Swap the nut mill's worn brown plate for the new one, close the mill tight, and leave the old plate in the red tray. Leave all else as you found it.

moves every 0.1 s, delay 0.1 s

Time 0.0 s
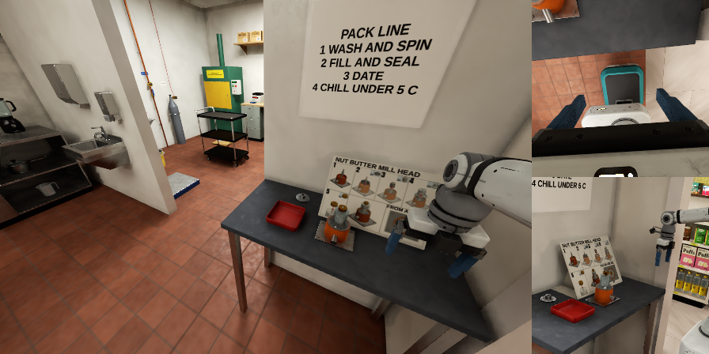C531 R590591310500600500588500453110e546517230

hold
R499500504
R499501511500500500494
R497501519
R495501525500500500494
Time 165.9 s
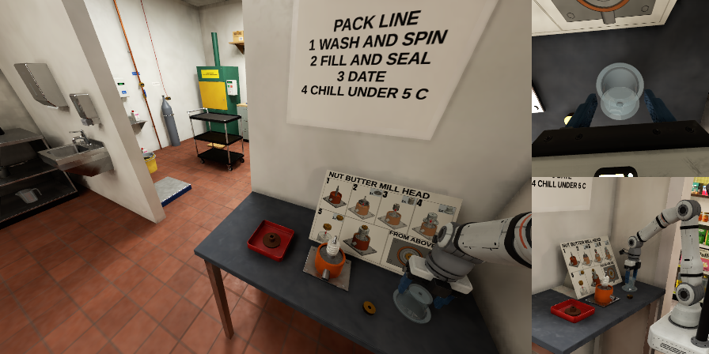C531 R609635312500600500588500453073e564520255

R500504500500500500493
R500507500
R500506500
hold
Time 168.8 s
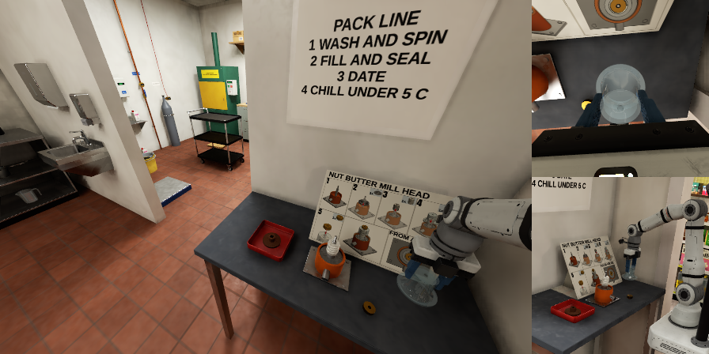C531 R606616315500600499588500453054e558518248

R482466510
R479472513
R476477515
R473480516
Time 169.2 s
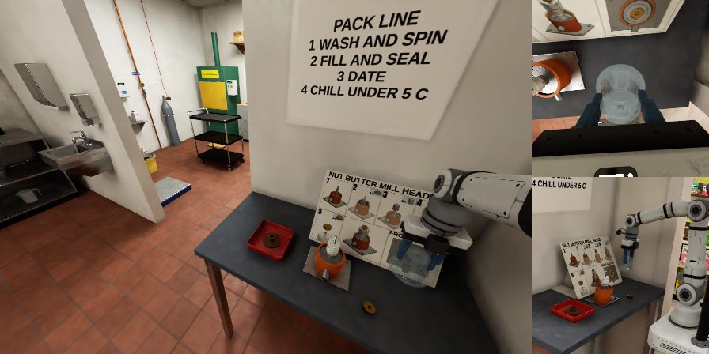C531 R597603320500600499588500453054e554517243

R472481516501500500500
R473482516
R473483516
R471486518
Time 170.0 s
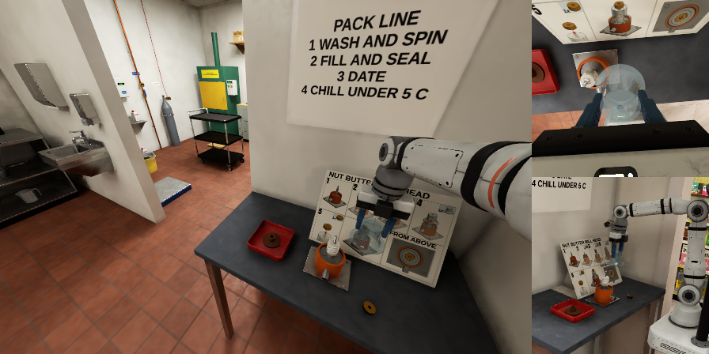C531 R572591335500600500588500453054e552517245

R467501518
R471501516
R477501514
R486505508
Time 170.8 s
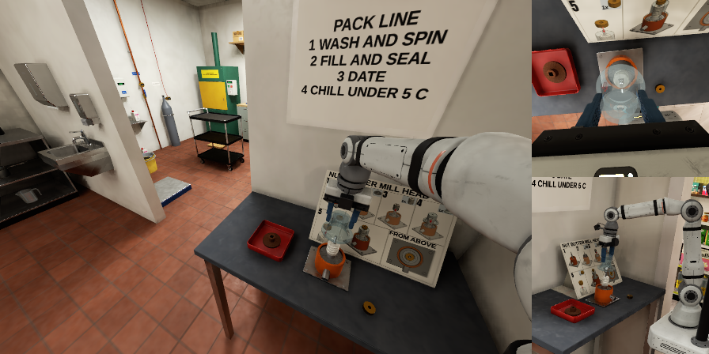C531 R556594344500600500588500453054e551518253

hold
R500502499
R500505499
R501508500
R502511500
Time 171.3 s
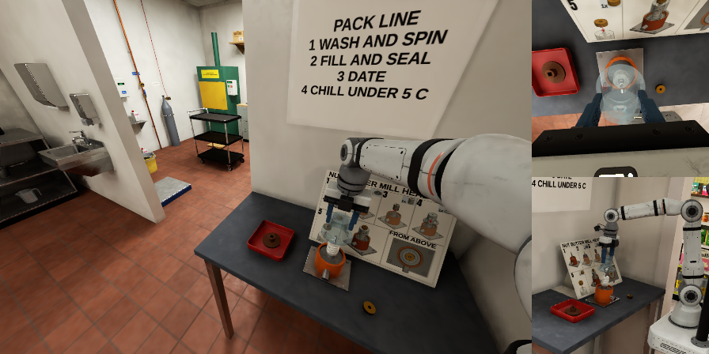C531 R556596344500600500588500453054e551518253

R502513500
R501515501
R500516501
R499516500
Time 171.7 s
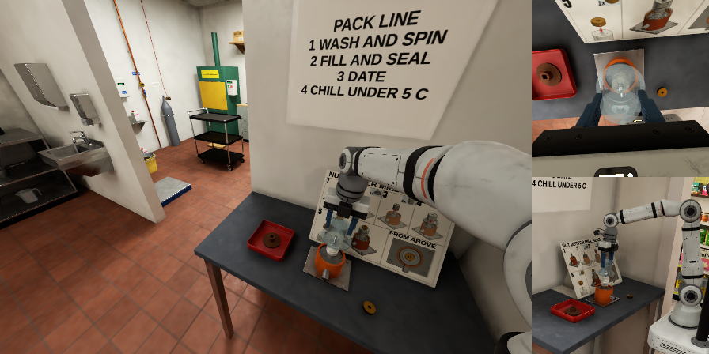C531 R557602344500600500588500453054e551519255

R499516499
R499516499
R500514499
R500511499
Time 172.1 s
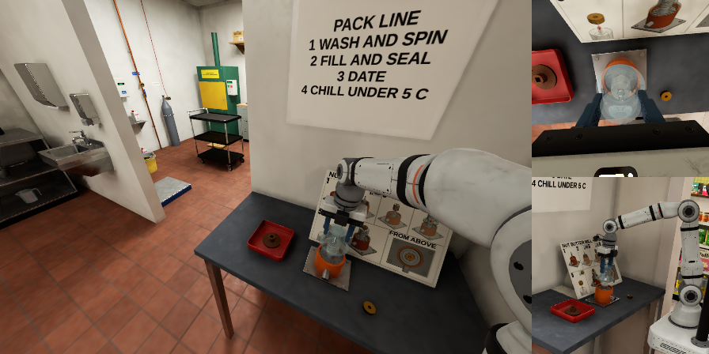C531 R556609344500600500588500453054e551519256

R500508499
R500506499
hold
hold
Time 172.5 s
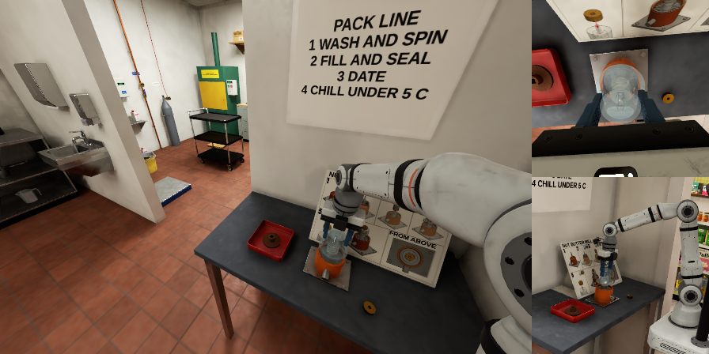C531 R556612344500600500588500453054e551519258

hold
R500500500
R500501500
R500502500
R500502500
R500502500
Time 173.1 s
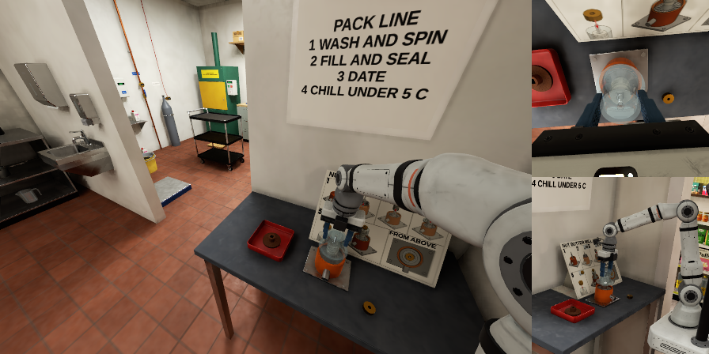C531 R556613344500600500588500453054e551519258

R500502499
R500502499
R500502500
R500502500
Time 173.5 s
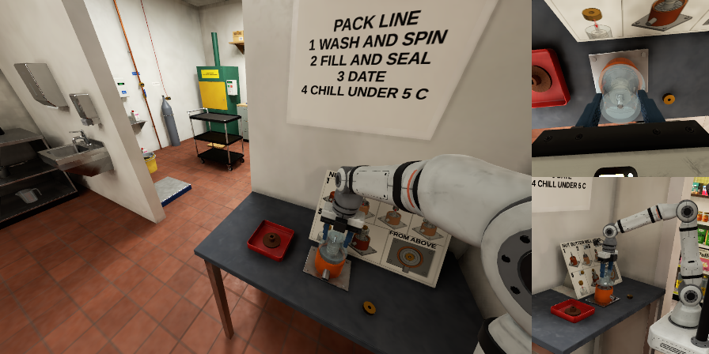C531 R556614344500600500588500453054e551519258

R500502501
R500502501
R500502500
R500502500
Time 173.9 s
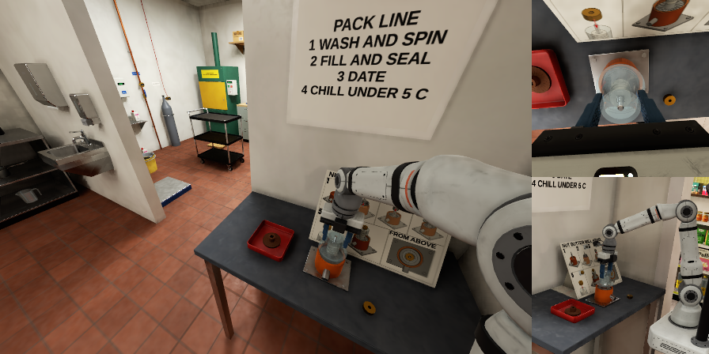C531 R556615344500600500588500453054e551519259

R500502500
R500502499
R500503499
R500503500
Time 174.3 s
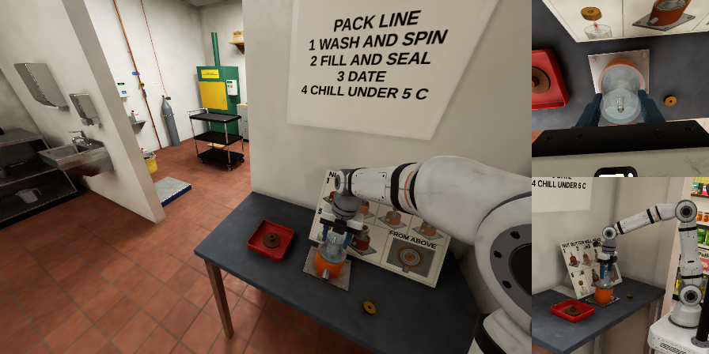C531 R556616344500600500588500453054e551520259

R500503501
R500503500
R500503499
R500503500
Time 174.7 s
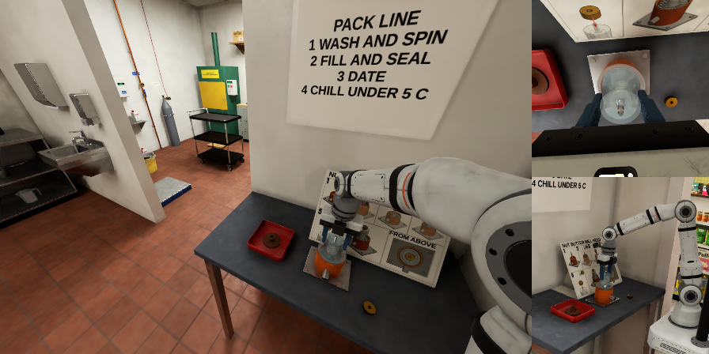C531 R556618344500600500588500453054e551520260

R500502500
R500501500
R500501500
hold
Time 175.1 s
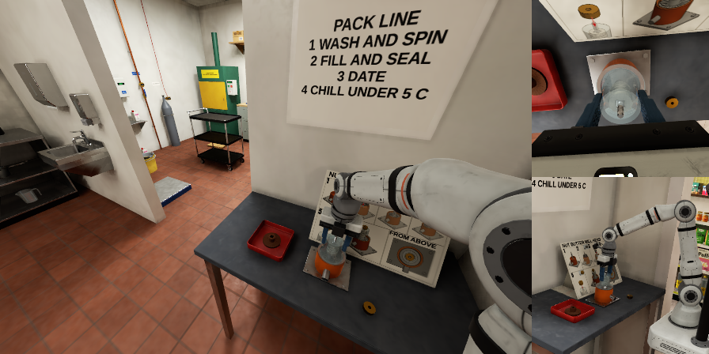C531 R556619344500600500588500453054e551520260

R500501499
R501501499
R501501500
R500502500
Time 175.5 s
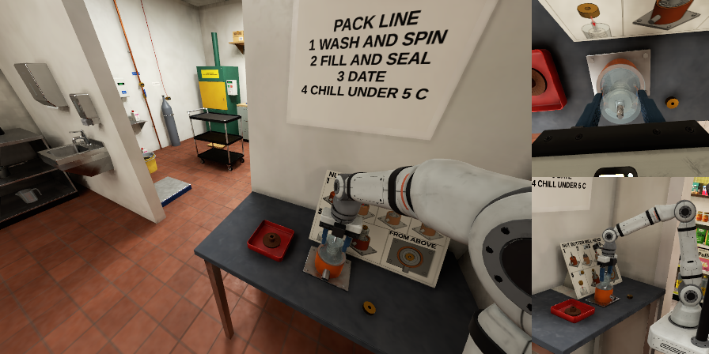C531 R557619344500600500588500453054e551520260

R500502500
R500502500
hold
R500500500
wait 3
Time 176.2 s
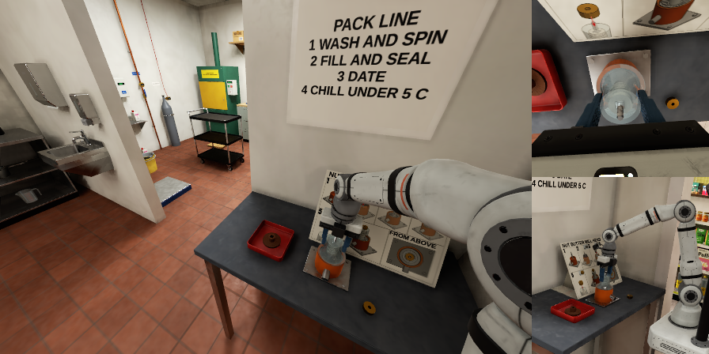C531 R556620344500600500588500453054e551520261

hold
hold
R500500500500500500518
hold
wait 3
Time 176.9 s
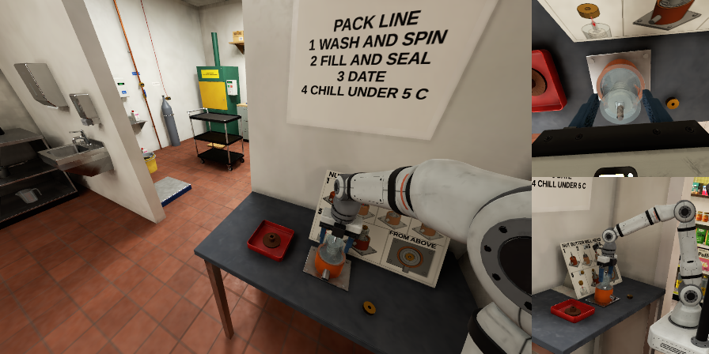C531 R557620344500600500588500453071e551520261

hold
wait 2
R499493500
R499486500
R499479499500499500500
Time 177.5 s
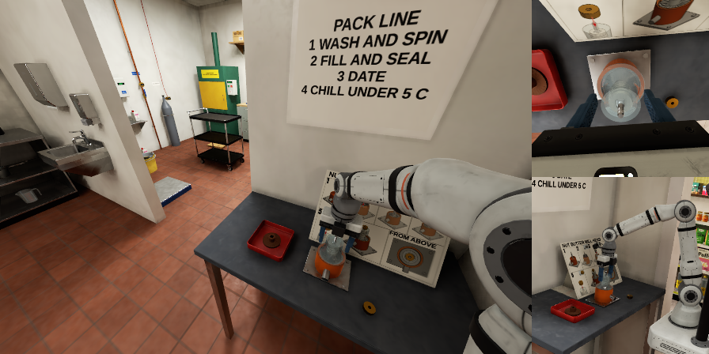C531 R556618344500600500588500453072e551520260

R500474497499498500500
R503471494499492500500
R507473490500486500500
R509484487500484500500
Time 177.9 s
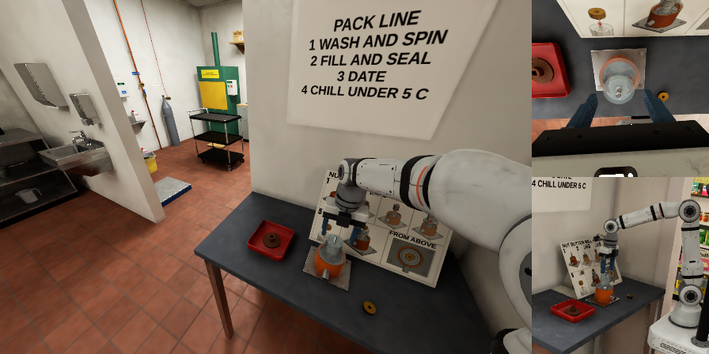C531 R557607342500600500592500461072e551519255

R510494486500484500500
R510500485500483500500
R511501484500483500500
R510500484500484500500
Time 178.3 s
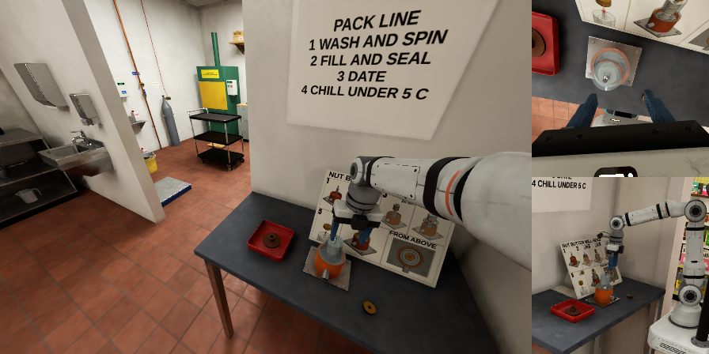C531 R561604336500600500599500485072e551518248

R510500485500484500495
R510503484500483499500
R510506484499483499493
R509509485499484500495
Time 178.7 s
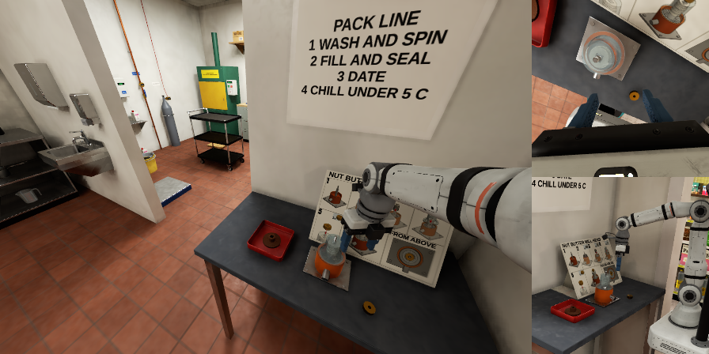C531 R566605329500600500599500510065e551517243

R508511486500484500495
R508511485500484500500
R507510485500483500497
R508510486500483500500
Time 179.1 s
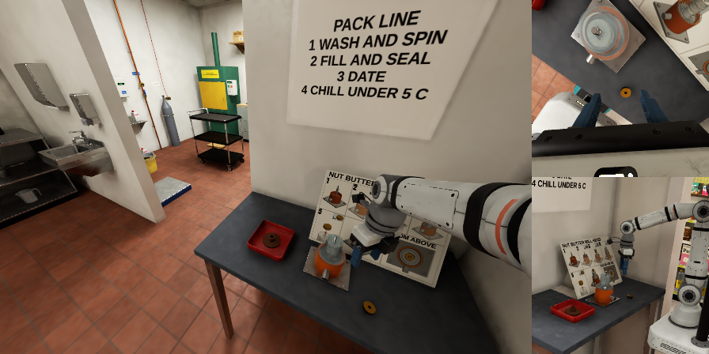C531 R570609322500600500594500534057e550517239

R509510486500484500496
R509511486500484499500
R508511486500484499497
R505514489500483500500
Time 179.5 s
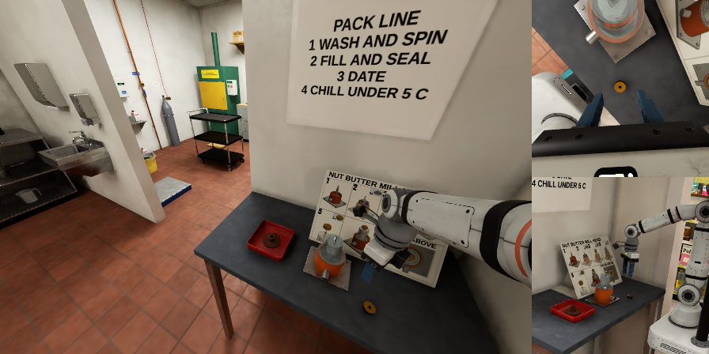C531 R573614316500600500582500557050e549517236

R503518492500483500496
R503520494500484500500
R504519493500484500500
R504519493500484500500
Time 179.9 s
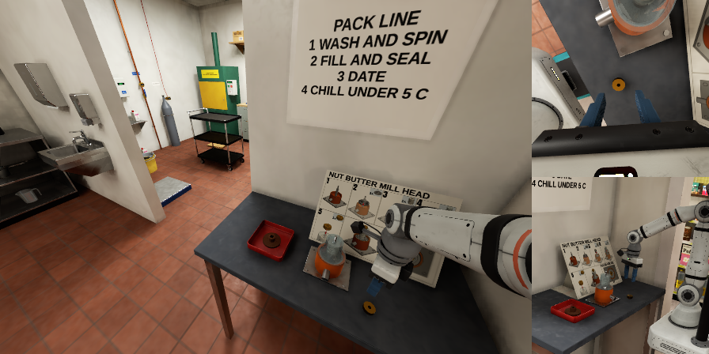C531 R575622312500600500566500575046e550517236

R503519494500483500500
R503520494500483500500
R503521494500484499500
R502523497500488499500
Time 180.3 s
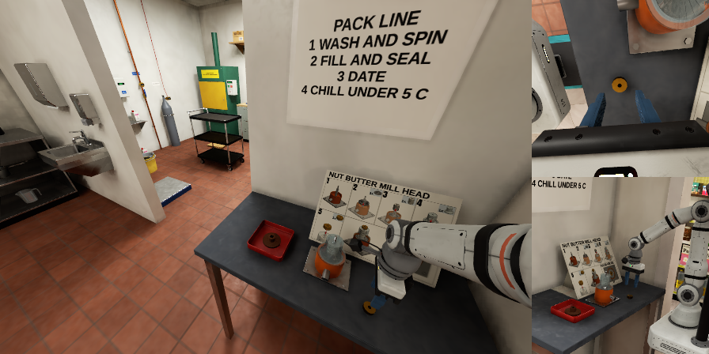C531 R577631310500600500545500590046e551517239

R501526500500493500500
R501523501500496500500
R501517500500497500500
R500509500
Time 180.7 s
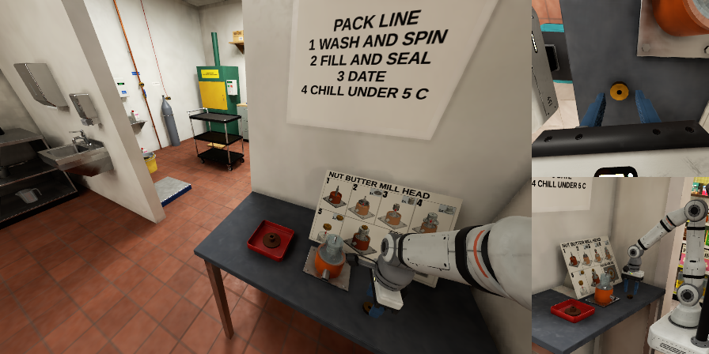C531 R577641309500600500535500594046e553518246

hold
R500500500
hold
hold
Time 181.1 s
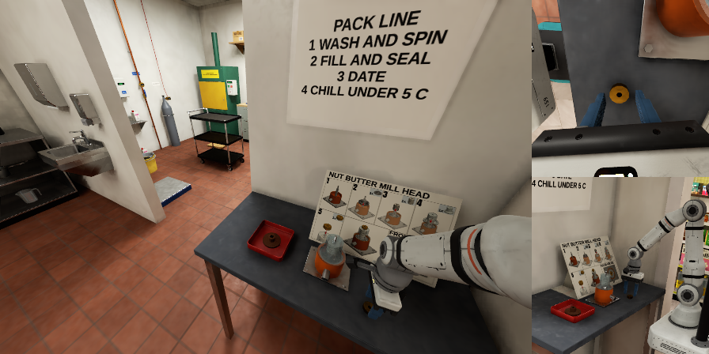C531 R577642310500600500534500594046e554518249

R500501499
R500503499500500500496
R500505500
R500507500500500500494
R499508500
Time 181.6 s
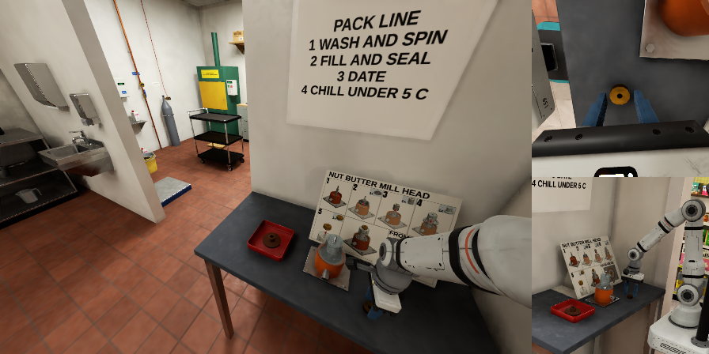C531 R577644309500600500534500594040e555518250

R499507500
R500505500
R500504500
hold
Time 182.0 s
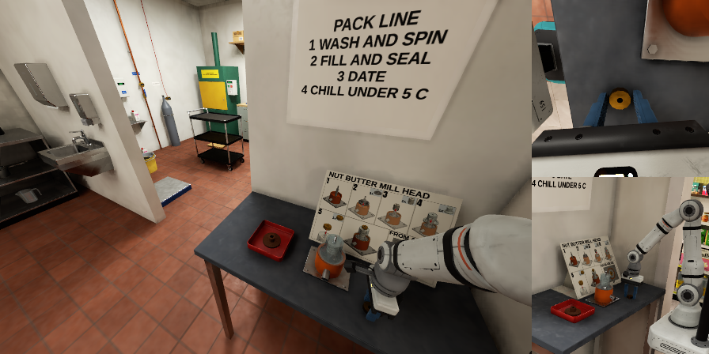C531 R577647309500600500534500594040e555518252

hold
hold
R500500500500507500494
R500500500500513500460
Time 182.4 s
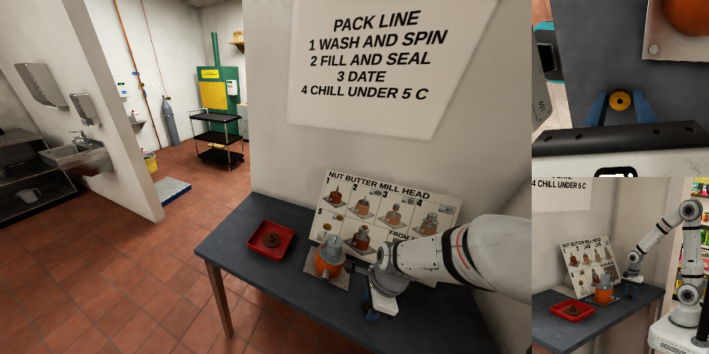C531 R577647309500600500535500594040e556518253

R499500500500509500500
R499500500500503500500
R500500500
hold
hold
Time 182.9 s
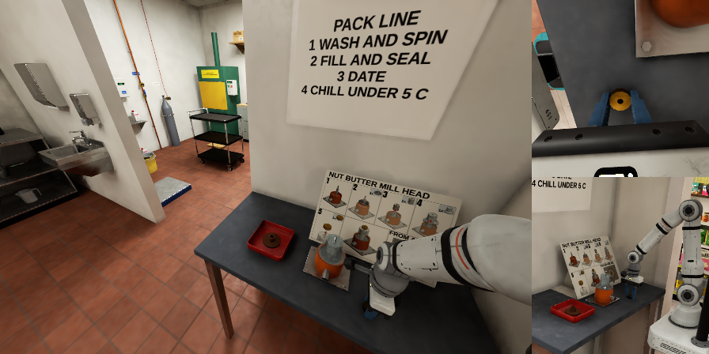C531 R577647309500600500545500589030e556518253

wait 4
R500495500500499500500
R500489499
R500481499500498500500
R500475499500496500500
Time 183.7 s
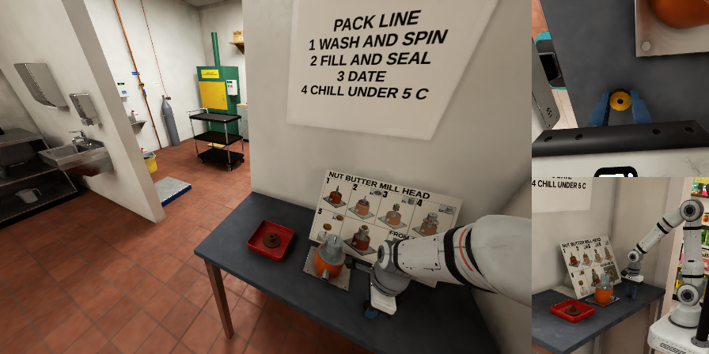C531 R577645309500600500544500590030e555518251

R500473500500493500500
R499475502500490500500
R498478504500487500500
R498482504500485500500
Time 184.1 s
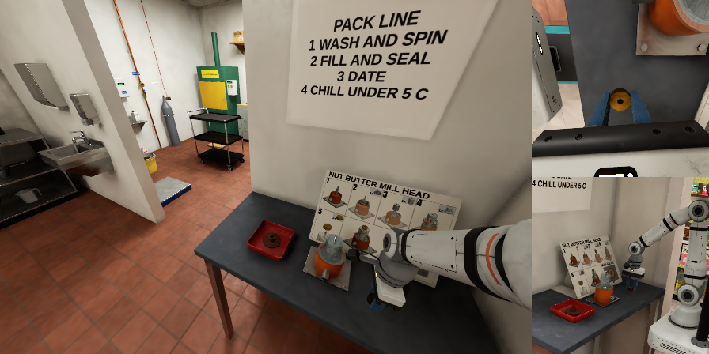C531 R577634310500600500535500594030e552517242

R498483504500484500500
R498483505500485500500
R499483506500485500500
R499484506500484500500
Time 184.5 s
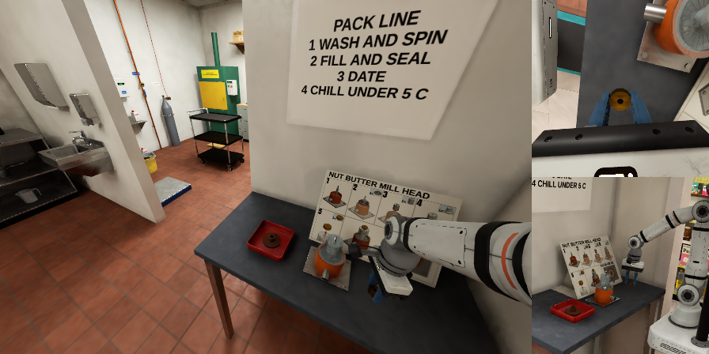C531 R576627311500600500513500599030e550517238

R499483505500484500500
R499482504500485500500
R499482504500485500500
R498483504500485500500
